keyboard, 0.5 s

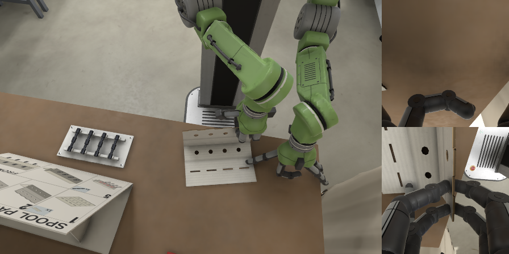R 149 609 295, 3 100 7, -6 -7 100, 0, tips 18 1 142, 18 13 144, -18 14 145, -18 1 142. L 277 693 187, 2 96 -29, 99 -7 -14, 126, tips 18 99 131, 18 -112 119, -18 22 97, -18 103 128. Base. Camera 692, -1 89 45, 100 1 0

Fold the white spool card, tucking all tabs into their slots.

R> f38 w5 i1 l1 thumb 0 1 -1 L> r1 w1
